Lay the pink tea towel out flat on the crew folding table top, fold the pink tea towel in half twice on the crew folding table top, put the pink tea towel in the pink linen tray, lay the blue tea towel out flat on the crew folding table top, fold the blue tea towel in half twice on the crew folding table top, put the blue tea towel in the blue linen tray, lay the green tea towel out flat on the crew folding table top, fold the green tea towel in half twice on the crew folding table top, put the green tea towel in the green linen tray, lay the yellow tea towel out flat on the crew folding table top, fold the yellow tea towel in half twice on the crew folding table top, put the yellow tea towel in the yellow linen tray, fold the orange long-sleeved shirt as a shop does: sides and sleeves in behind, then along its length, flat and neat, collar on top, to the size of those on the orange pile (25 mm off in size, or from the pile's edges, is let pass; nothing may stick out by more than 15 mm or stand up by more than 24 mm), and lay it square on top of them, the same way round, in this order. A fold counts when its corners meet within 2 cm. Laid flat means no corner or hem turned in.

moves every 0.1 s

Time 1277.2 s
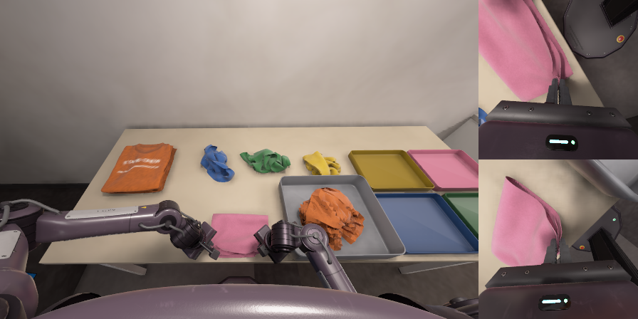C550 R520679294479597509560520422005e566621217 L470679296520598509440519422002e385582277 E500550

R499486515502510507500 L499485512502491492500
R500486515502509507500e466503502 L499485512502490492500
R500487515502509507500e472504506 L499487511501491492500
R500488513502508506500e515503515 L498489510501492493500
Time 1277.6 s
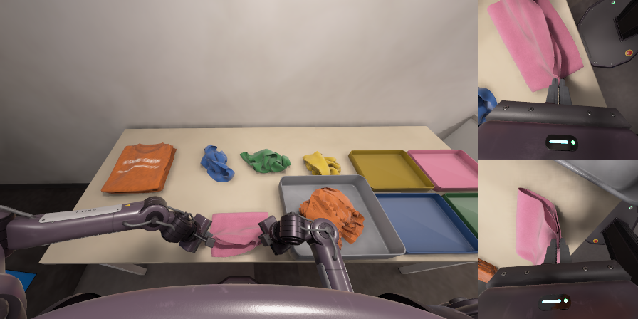C550 R520671300470594515545528415005e554622217 L470672302530594515454527416002e380578272 E500550

R500491508501506504500e536501516 L499491508501494495500
R501496504500504503500e526499511 L500495505501496497500
R499499501e512499505 L499499501
hold
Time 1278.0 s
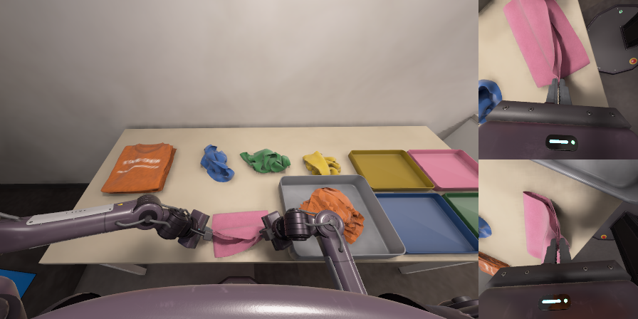C550 R520668303467593517538530413005e563623222 L470668304533593518461531413002e377576270 E500550

hold
hold
hold
hold
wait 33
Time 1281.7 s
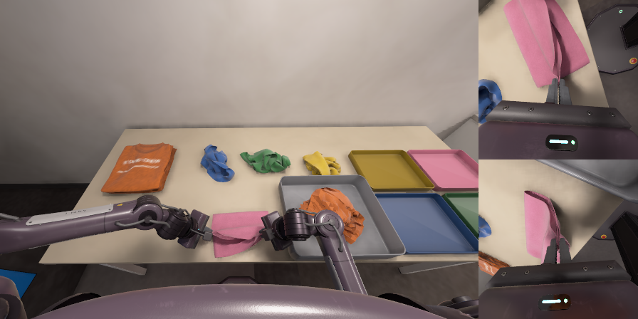C550 R520668303467593517538530413005e564623222 L470669304533593518461531413002e378576270 E500550

R500503498500499499500e508499502 L499502498
R501505497500497497500e513499504 L500504497500501501500
R502510495500495494500 L502507495499502503500
R503515493499492492500 L503508493499503505500
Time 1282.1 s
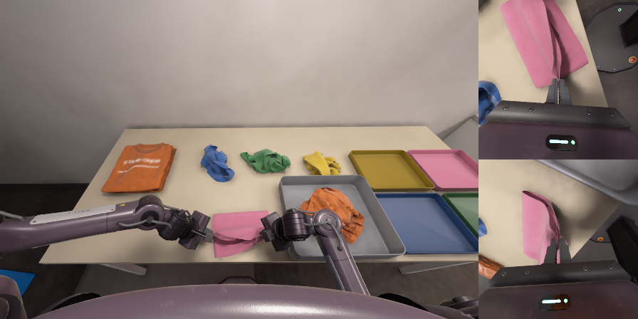C550 R521670302470594516544528415005e567622223 L471670303532593517459529414002e379577271 E500550

R504517492499491490500 L503509491500504506500
R504517491499490489500 L503510491499504506500
R504517490498491490500 L502510491499504507500
R503516490497491492500 L501510491499505507500
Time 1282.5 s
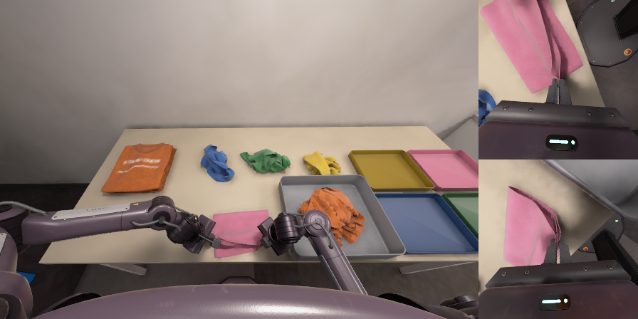C550 R523677298483598510559518421005e570622226 L473673300524596514451524416002e384581276 E500550

R502515491497491493500 L501511491498505507500
R501515491496492493500e486503499 L501510491497505507500
R502514492496492493500e479503495 L501509492497505507500
R501512492497493494500e485502496 L500509493498505506500
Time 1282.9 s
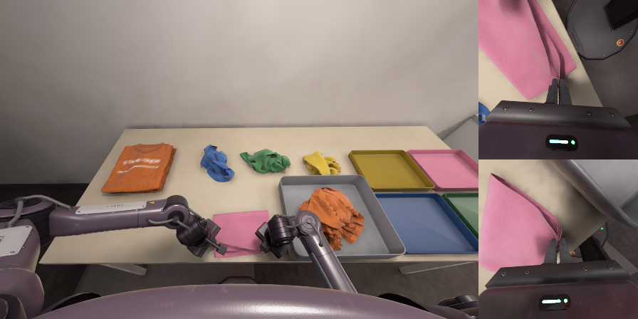C550 R524683295492600503570508429005e564623227 L474677297514599509443516420002e390584282 E500550

R500509494498495495500e493501496 L500507494499503504500
R499506496499497497500e496500496 L500504496499502503500
Re499499497 L499503497
hold
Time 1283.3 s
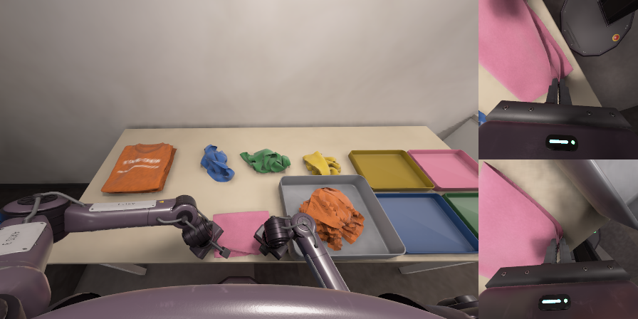C550 R525685293497600500574503433006e562624226 L474679295510599507439512422002e394586284 E500550

R499502499
L498501499
hold
hold
hold
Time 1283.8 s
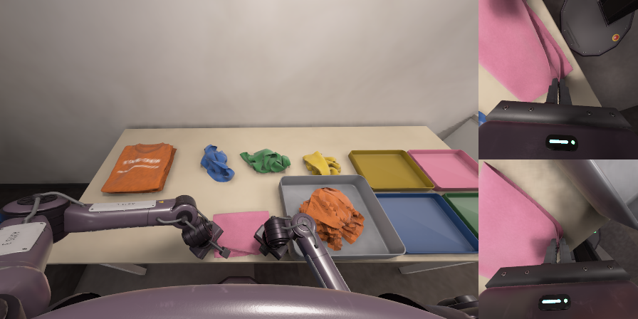C550 R525685293497600501574503433006e563624226 L474679295510599507439512421002e394586284 E500550

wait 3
R500502499 L500504498
R501502499500499499500 L501506496499501502500
R502502500500499498500e494499494 L503508494497501504500
R503502500500499498500e494499493 L505509494496501505500
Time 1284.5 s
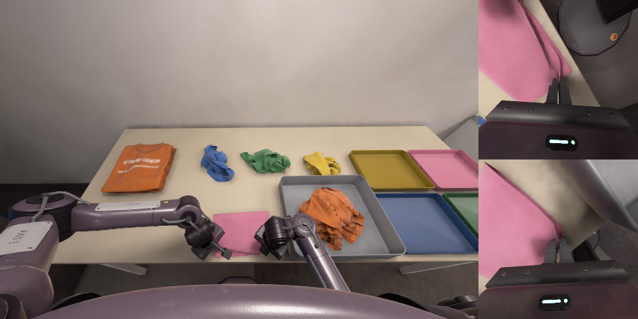C550 R526685294498600500575502434006e562624226 L475681294507600505438508422002e397588286 E500550

R503502500500498498500e497499494 L505510494497501505500
R502501500500498498500e498499496 L505510494498501504515
R501501500e498499496 L503508495499501502507
Re499499495 L501505497501500500516
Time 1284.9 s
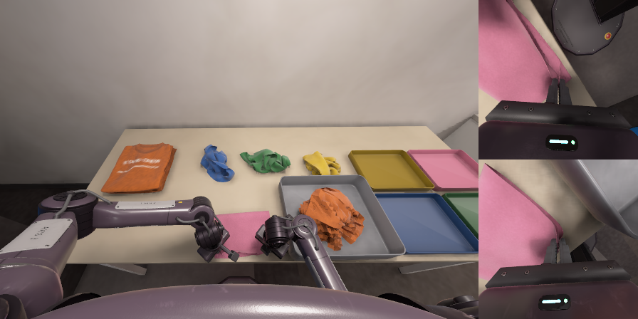C550 R527685294500600500576500435006e561624224 L478684292502600502437502422002e403591289 E500550

L499503498503500498500
L498502498504500497524
L496501496
L495502495501500499517
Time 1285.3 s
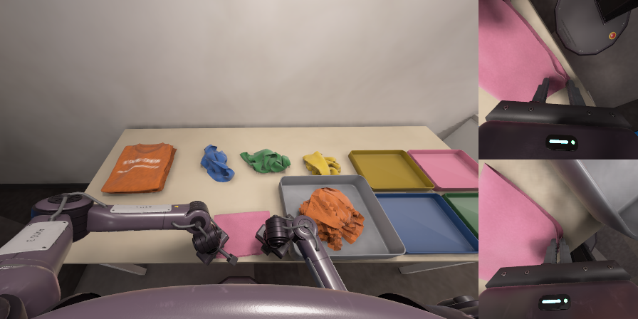C550 R527685294500600500576500435006e561623224 L477685291504600506437507422036e401591287 E500550

L495502495501500499500
L496502495
L497502496
hold
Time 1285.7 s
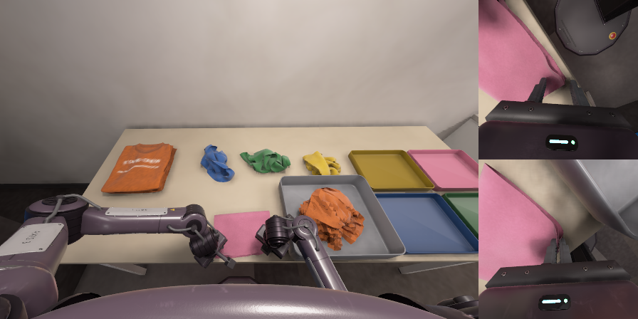C550 R527685294500600500576500435006e561623224 L476685290505600507437508422047e399591285 E500550

hold
hold
L500502499
hold
L500504499
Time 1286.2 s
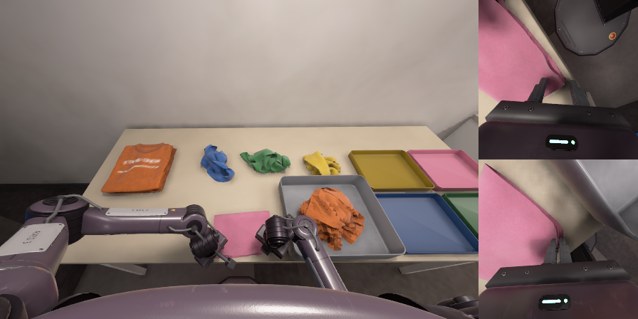C550 R527685294500600500576500435006e561623224 L477685289505600507437508422047e399591285 E500550

L499506500
L499507500e510502507
L499508500
L499506500
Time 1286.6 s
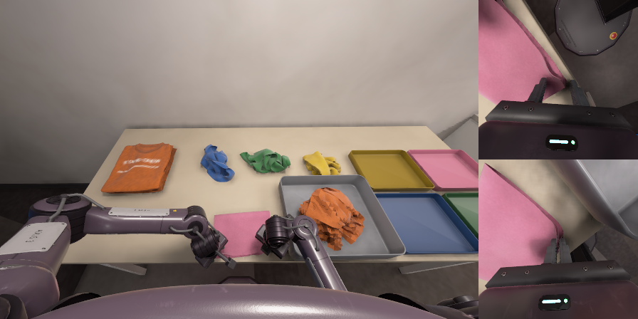C550 R527685294500600500576500435006e560624224 L477687290505600507437508422047e400591286 E500550

L499505499
hold
hold
L498505499500500499494
hold
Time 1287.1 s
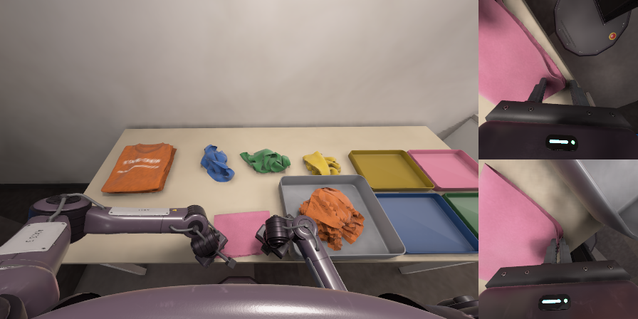C550 R527685294500600500576500435006e561623224 L477687290505600506437508423047e400591286 E500550

hold
L499505499501500500504
hold
L499505500501500500514
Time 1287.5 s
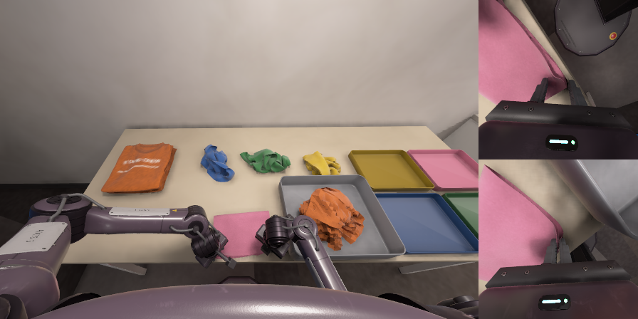C550 R527685294500600500576500435006e560624224 L477687290505600506437508423041e400591286 E500550

L498505499500500500493
L499505500
L498505500500500500483
L497505498
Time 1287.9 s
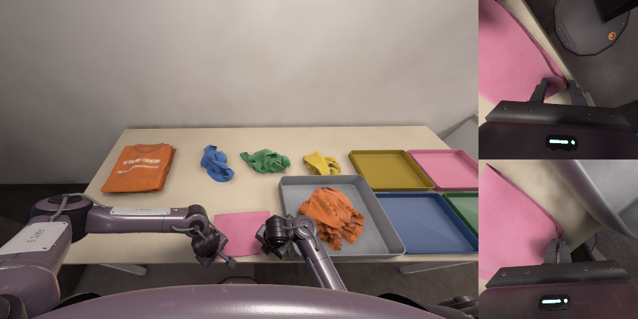C550 R527685294500600500576500435006e560623224 L477687290505600506437508422035e400591287 E500550

L500504502501500499481
L498504500
L498504500500500501492
L499504501
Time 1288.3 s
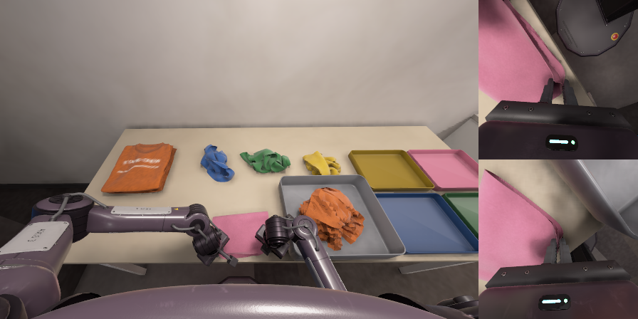C550 R527685294500600500576500435006e560623224 L478687291505600507437509423017e401591287 E500550

L498505501500500500493
L498505501
L498505500499500501495
L499505501
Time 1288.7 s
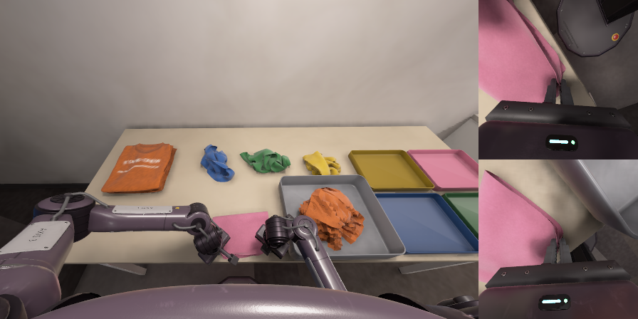C550 R527685294500600500576500435006e560624224 L479687292506600506437508422007e402591287 E500550

L499505501
L499505501
L499505501
L499505502
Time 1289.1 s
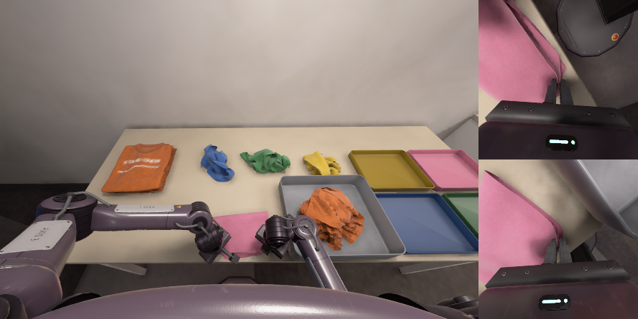C550 R527685294500600500576500435006e560624224 L480687293505600506437508423006e402591288 E500550

L499505502
hold
hold
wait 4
Re501498491
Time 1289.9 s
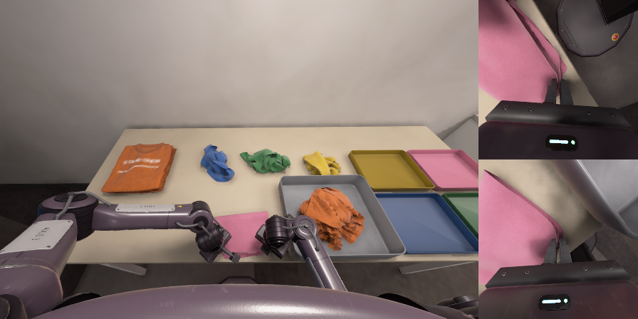C550 R527685294500600500576500435006e560624224 L480687293505600506437508423006e403591288 E500550

Re502496487
Re502496487
Re502497488
Re502497488
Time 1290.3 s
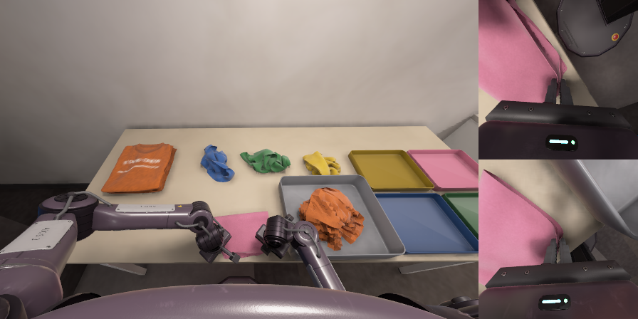C550 R527685294500600500576500435006e562623220 L480687293505600506437508423006e403591288 E500550

hold
hold
hold
R499500500501500501500 L497504500501500500500
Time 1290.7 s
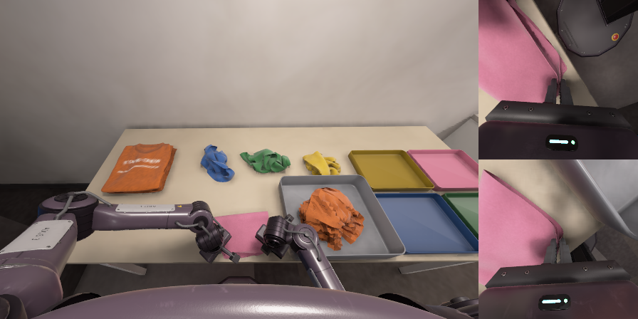C550 R527685294500600500576500435006e562622219 L480687293505600506437508423006e403591288 E500550

R499499501501501502500 L497502501501499498500
R499496502502502504500 L497498502500498497500
R498494503503503507500 L497493503500498495500
R497492503504504508500 L497489504501497494500
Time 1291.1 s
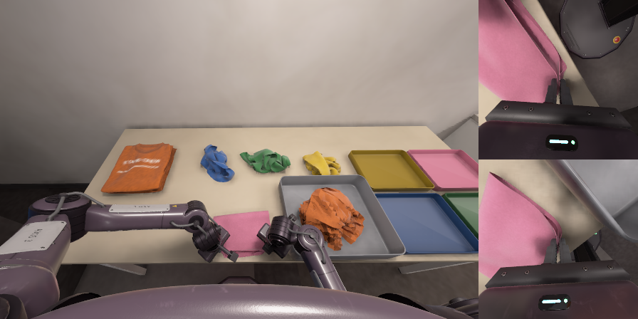C550 R527683295493600503574507433005e559621215 L479685294510599507439511421005e399590286 E500550

R496490505504504509500 L496487504501495493495
R496488508503507509500 L496486507501494492500
R496487509502509509500 L496485511501492491500
R497489509502508507500 L496484513502491491500
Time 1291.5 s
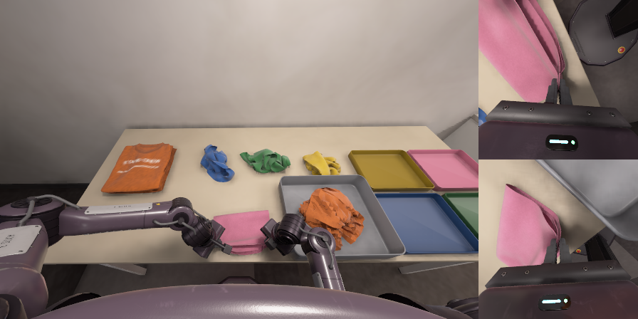C550 R526677299479597509565520427005e546620212 L478678298520597509449519416004e391585282 E500550

L496485513502491492500
L498491508501494495500
R499502500500501500500
hold
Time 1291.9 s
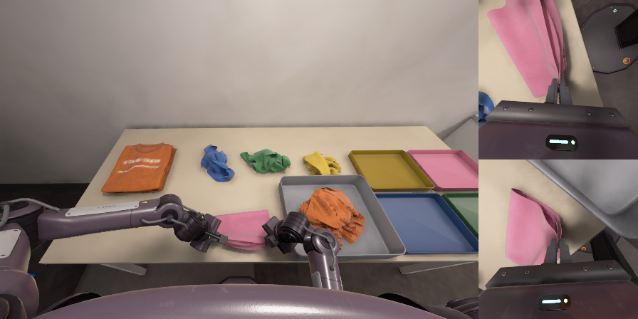C550 R526676300477597510562523425005e541620212 L478674301527595513458524413004e386583278 E500550

hold
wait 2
L498501499
hold
R498500502502501499500 L498500500501499499500
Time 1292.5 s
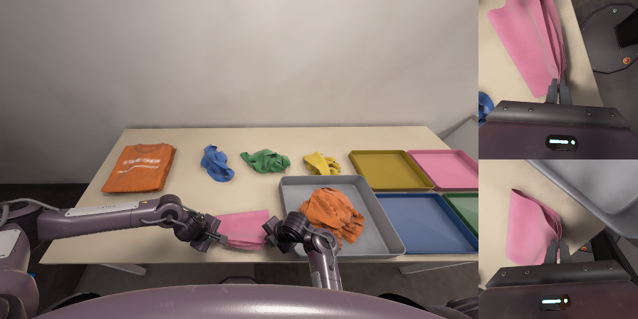C550 R526676300477597510561523424005e541620212 L478674301527595513458524413004e386583278 E500550

R497497504504502499500 L497498502503497498500
R497493509507505500500 L497495506506495497500
R497489514510507500500 L497491511508493495500
R497486517512508499500 L496489513509491494500
